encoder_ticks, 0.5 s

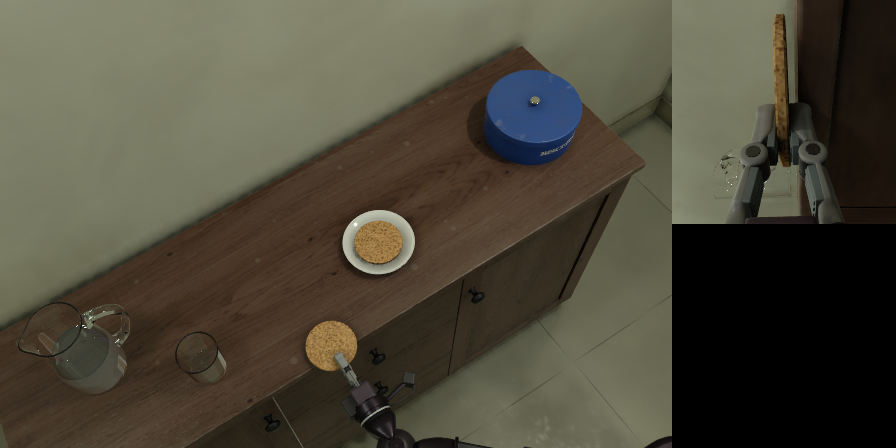R joints -47 93 93 -92 -47 1, 700 485 8, 100 -1 3, 3 0 -100, 5. Torso joints 304. Camera 275 620 1286, 46 -19 -86, -52 -85 -9
1514,93,93,1001,1509,2061,5,304

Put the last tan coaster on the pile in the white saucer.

1523,97,97,906,1516,2129,2,304
